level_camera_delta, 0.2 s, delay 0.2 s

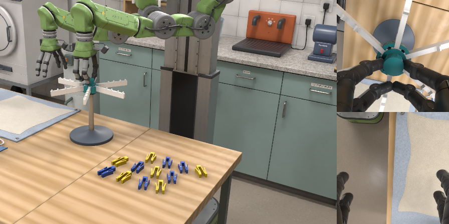R -497 577 1841, 0 100 0, -40 0 -91, 126, tips 18 -74 147, 18 74 147, -18 74 147, -18 -74 147. L -285 507 1518, 0 100 0, -28 0 -96, 22, tips 18 20 146, 18 -19 146, -18 -6 142, -18 6 142. Base. Camera 741, 2 38 92, 100 -5 0

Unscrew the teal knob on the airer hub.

R500500500500500500500i500500500m500500500 L504501483500391500485t500488496i500515495m500502499r500498499 B500500500
